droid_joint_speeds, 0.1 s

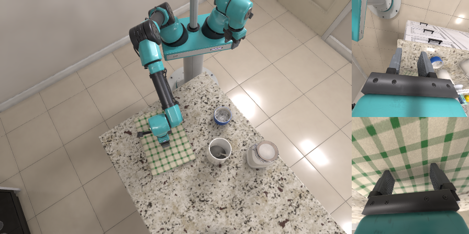R joints 0 49 73 -23 60 -87, 747 -325 16, -1 0 -100, -99 -14 1, 85. L joints -39 10 120 -18 64 -18, 409 89 230, 0 1 -100, 92 39 1, 39. Camera 1076 -259 1072, -37 2 -93, 18 98 -6

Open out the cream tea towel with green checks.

[-0.04, -0.05, 0.15, -0.04, -0.10, -0.45, 0.10, 0.00, 0.00, 0.00, 0.00, 0.00, 0.00, 0.59]
